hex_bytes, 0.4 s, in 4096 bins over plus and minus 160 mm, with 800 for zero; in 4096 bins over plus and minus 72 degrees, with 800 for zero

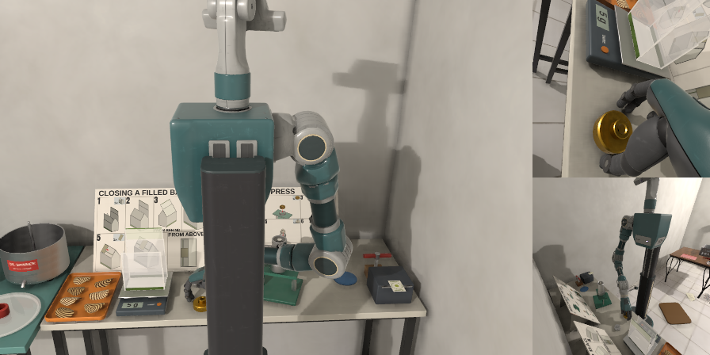R -192 905 1165, 2 100 1, -91 2 42, 69, tips 15 5 124, 24 89 125, 7 89 125, -10 41 66, -22 39 60. Base. Camera 1688, 1 38 93, 100 -2 0

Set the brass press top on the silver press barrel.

80780084E80080080051580082B8008007E18008007E1800800800800800800800800800800
